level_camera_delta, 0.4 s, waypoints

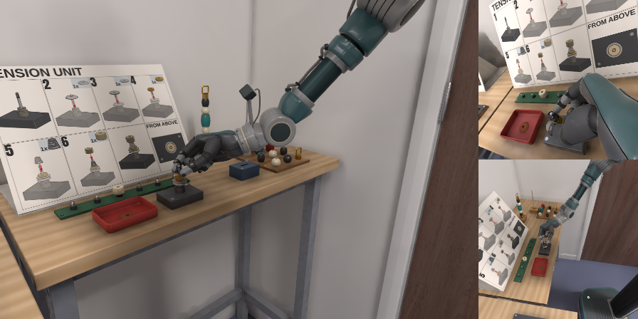R -116 234 638, -63 48 -61, -69 1 72, 6, tips 15 30 125, 16 60 125, 6 43 72, -9 40 64, -22 39 58. Base. Camera 1154, 1 31 95, 100 -2 0

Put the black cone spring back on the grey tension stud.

R501505500500500500497t501502499i500498499m500500500r500500500l500500500 B500500500
